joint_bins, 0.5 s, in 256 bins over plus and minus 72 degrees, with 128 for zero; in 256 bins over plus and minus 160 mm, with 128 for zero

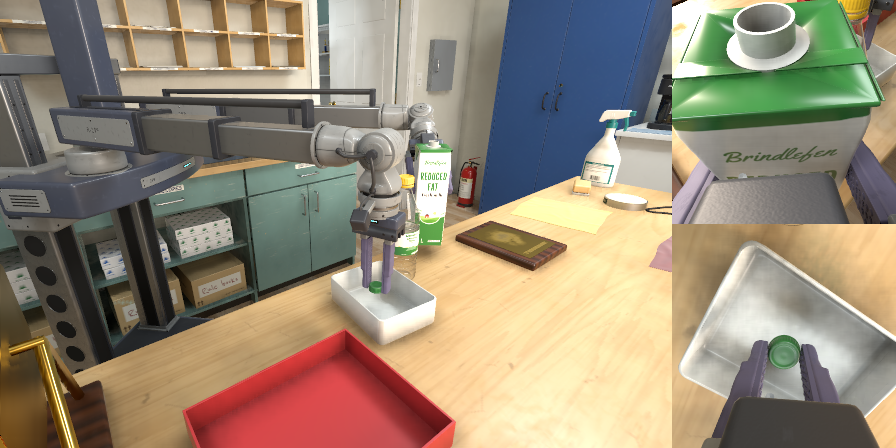R joints 20 183 186 0 -90 -86, 776 -429 50, 0 0 -100, 92 -40 0, 26. L joints -12 204 229 57 -76 -81, 884 -199 161, 7 -84 -53, -100 -8 0, 68. Torso joints 660. Camera 787 -987 398, -14 91 -39, 99 14 -2

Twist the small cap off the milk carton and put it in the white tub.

128 128 128 128 128 128 1 128 127 127 129 128 128 195 110
